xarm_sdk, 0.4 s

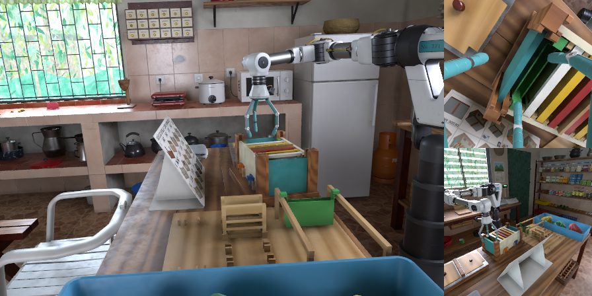R 351 -545 185, 0 1 -100, 20 98 1, 102, tips 0 -58 199, 50 29 199, -50 29 199. Base. Camera 1018 672 496, -36 -90 -26, -92 38 -4
arm.set_servo_cartesian([351.0, -545.3, 184.6, 179.5, 0.0, 168.3])
arm.set_gripper_position(497)
arm.move_thumb(0.0, -57.6, 199.2)
arm.move_index(49.8, 29.0, 199.4)
arm.move_middle(-49.8, 28.5, 199.3)
base.move(0.0, 0.0, 0.0)

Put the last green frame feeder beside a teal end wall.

arm.set_servo_cartesian([366.0, -480.5, 224.5, 179.8, -0.1, 190.0])
arm.set_gripper_position(503)
arm.move_thumb(0.0, -58.1, 199.1)
arm.move_index(50.5, 29.2, 199.4)
arm.move_middle(-50.5, 28.8, 199.3)
base.move(0.0, 0.2, 0.0)
